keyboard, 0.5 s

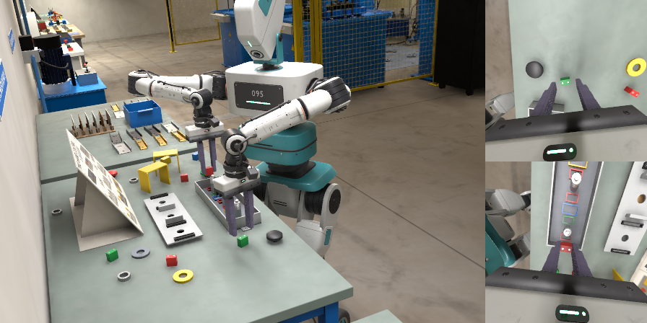R -175 671 1642, -1 100 1, -92 -1 -39, 27. L -59 694 1243, 0 100 0, -77 0 -64, 50. Base. Camera 1606, -3 37 93, 100 8 0

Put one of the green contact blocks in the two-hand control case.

R> d3 f41 s3 x11
